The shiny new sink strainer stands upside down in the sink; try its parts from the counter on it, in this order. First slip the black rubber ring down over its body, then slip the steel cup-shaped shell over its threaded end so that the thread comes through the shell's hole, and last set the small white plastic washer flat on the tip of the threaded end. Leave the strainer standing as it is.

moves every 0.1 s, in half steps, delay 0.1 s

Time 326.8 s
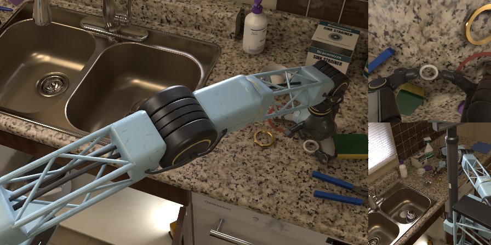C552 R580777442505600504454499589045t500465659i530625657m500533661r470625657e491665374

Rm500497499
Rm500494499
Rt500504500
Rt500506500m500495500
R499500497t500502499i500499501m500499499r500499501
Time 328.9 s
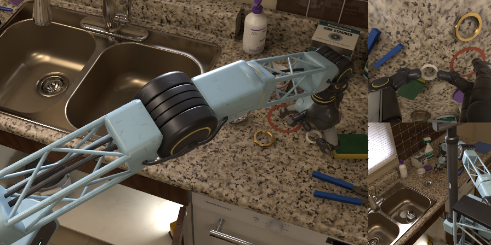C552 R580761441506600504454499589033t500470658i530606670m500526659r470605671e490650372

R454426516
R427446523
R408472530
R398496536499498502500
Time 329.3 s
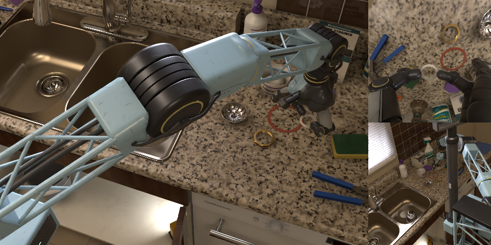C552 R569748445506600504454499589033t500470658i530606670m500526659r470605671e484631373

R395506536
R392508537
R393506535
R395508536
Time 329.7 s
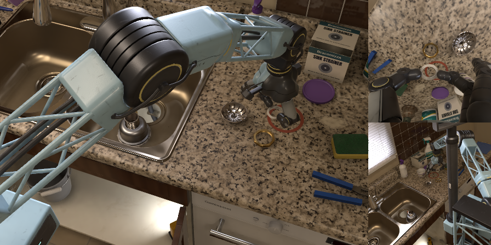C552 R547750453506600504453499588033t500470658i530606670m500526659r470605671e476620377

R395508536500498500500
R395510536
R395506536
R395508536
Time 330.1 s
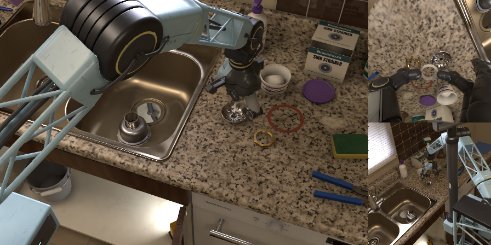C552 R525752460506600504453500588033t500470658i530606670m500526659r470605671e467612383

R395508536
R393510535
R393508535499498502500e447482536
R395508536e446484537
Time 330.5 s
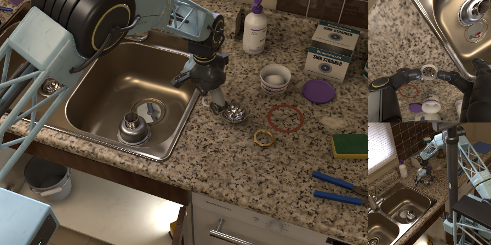C552 R504754468506600504453500588033t500470658i530606670m500526659r470605671e456608390

R395510536e447488536
R395508536e448490534
R396508534500498500500e447490533
R396508534e444492533
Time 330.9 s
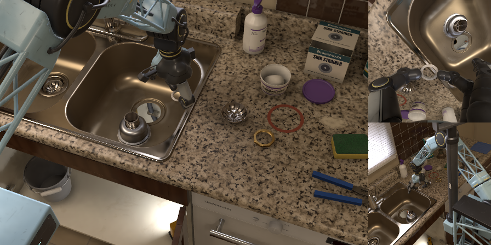C552 R484756474506600504452500588033t500470658i530606670m500526659r470605671e448606396

R395510536e444496533
R396516534e446502535
R398522536e446508537
R411544530e453524541
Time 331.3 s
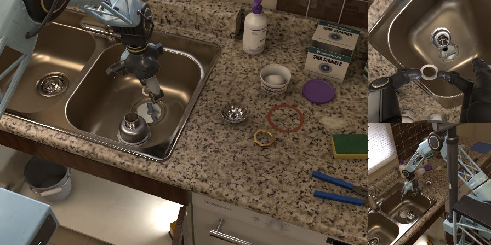C552 R460759483506600504452500587033t500470658i530606670m500526659r470605671e433606405

R429568524502498501500e464544546
R454590514e481560545
R477600507
R490594501
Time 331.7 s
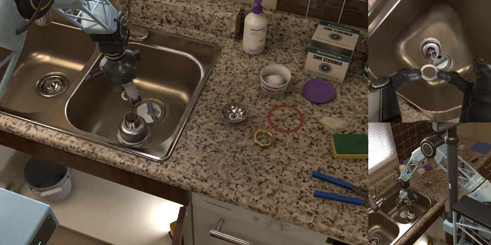C552 R447774487506600504451500587033t500470658i530606670m500526659r470605671e428617414

R498580499
R500560500
R501540498
R499524497
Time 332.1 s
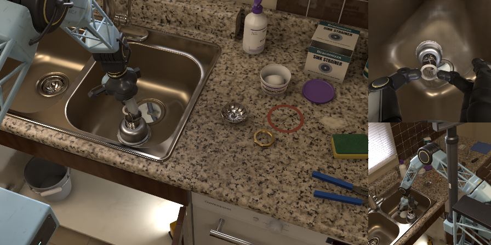C552 R446789488505600504451499587033t500470658i530606670m500526659r470605671e429627419

R500512500
R500506500
hold
hold
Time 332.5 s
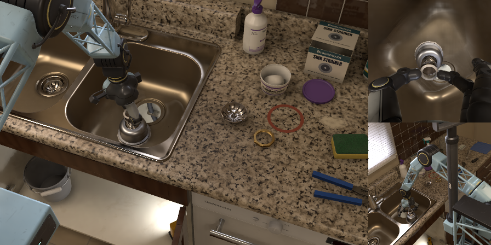C552 R446792488505600504451499587033t500470658i530606670m500526659r470605671e429629419

hold
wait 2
R500502500496500502500
R502506501494500506500
R503510502495500508500
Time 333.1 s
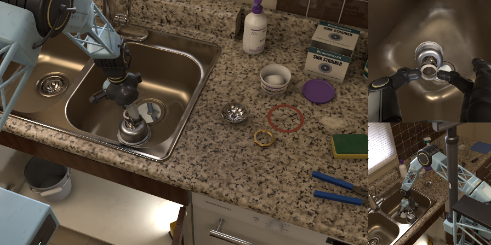C552 R446792488505600503451500587033t500470658i530606670m500526659r470605671e431630419

R503512499495500508500
R502510501
R500510500
R498510499
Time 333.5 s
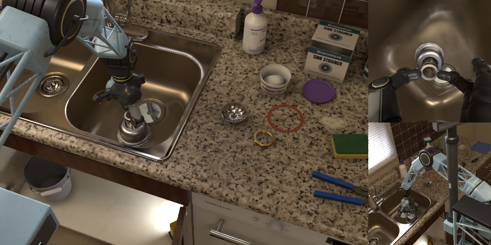C552 R447795488500600500451500587033t500470658i530606670m500526659r470605671e434634419

R499510497
R500510500
R500510500
R500500500
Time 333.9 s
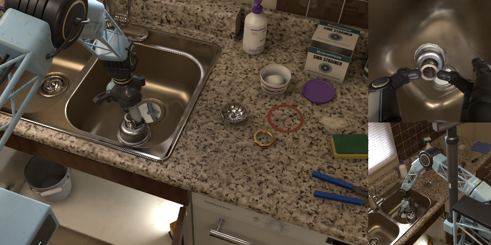C552 R447797488500600500451500587033t500470657i530606670m500526659r470605671e434636419

hold
hold
hold
hold
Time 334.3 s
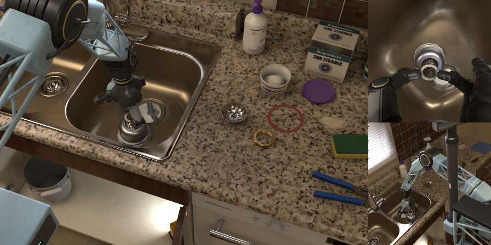C552 R447797488500600500451500587034t500470657i530606670m500527659r470605671e434635419

hold
Rm500497500
Rt500501500m500499500
Rt500499500m500501500
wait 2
Rt500498500m500502500
Rt500497500m500503500
Rt500492501i500503498m500508500r500504498
Rt500491503i500511493m500510503r500511493
Rt500491503i500514490r500513491
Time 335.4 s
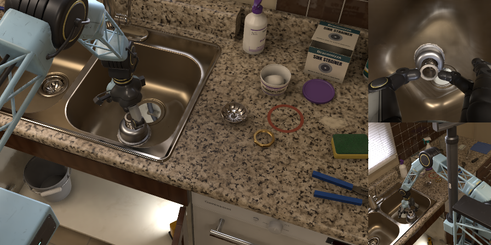C552 R447797488500600500451500587043t500465658i530607670m500532659r470607670e434636419

Rt500498502i500513491m500503502r500513490
Rt500501500i500509493m500499500r500510493
Ri500506496r500507495
hold
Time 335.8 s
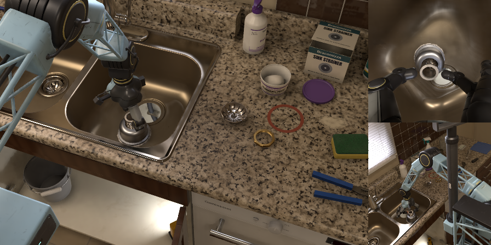C552 R447797488500600500451500587052t500461660i530622659m500536662r470622659e434636419

Rr500501499
R500498500t500499501m500501502
R500484500t500496507m500504507r500501499
R500466500t500493511m500507511r500503497
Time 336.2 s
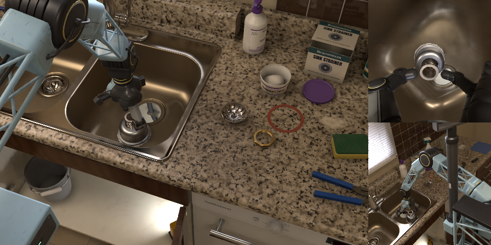C552 R447797488500600500451500587050t500462659i530624657m500536662r470623659e434636419

R502440501t500490515m500508514
R504422500t500489511m500509510
R508406505t500489506m500510505
R511400505t500489501m500511501
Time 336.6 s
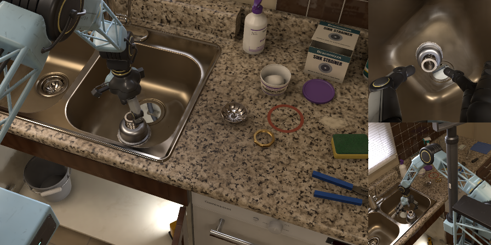C552 R447783488500600500451500587075t500449676i530624657m500548677r470622659e434623415

R514398508t500489499m500512500
R516404508t500489499m500512500
R516416508t500489499m500512500
R513430506t500489500m500511500
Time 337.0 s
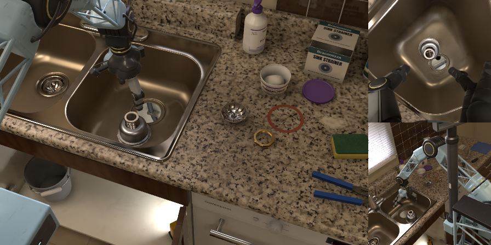C552 R450763490500600500450500587102t500436676i530624657m500562678r470622659e434612408

R508450505t500487500m500511500
R505466503t500488500m500511500
R503480502t500488500m500512500
R502488501t500490500m500512500
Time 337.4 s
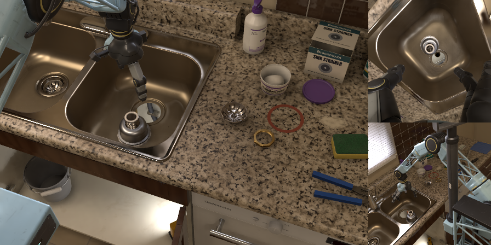C552 R452753491500600500451500587129t500423676i530624657m500576678r470622659e434608406

Rt500491501m500511500
Rt500492501m500508500
hold
Rt500495499m500502500
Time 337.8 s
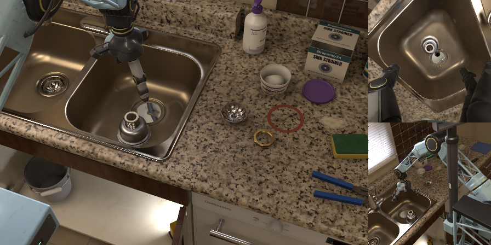C552 R452752491500600500451500587152t500411677i530624657m500590678r470622659e434607406

hold
hold
hold
Rt500499500
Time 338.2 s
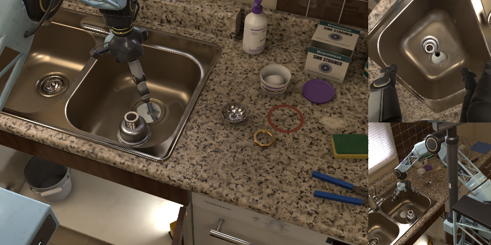C552 R452752491500600500451500587152t500408676i530624657m500591678r470622659e434607406

hold
hold
hold
hold
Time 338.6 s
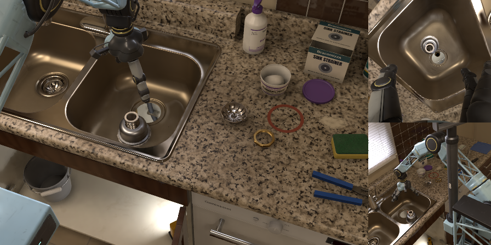C552 R452752491500600500451500587152t500407676i530624657m500591678r470622659e434607406

done
